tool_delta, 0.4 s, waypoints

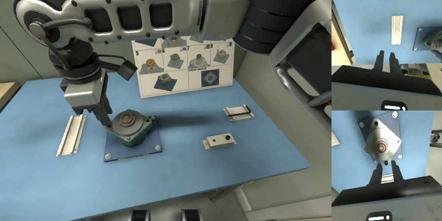R -150 263 215, 0 100 0, 18 0 -98, 26. L -364 166 197, 0 100 0, 100 0 -7, 17. Base. Camera 391, 0 75 66, 100 0 0

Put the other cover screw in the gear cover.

R574514493500500500509 L500500500500500500500 B500500500
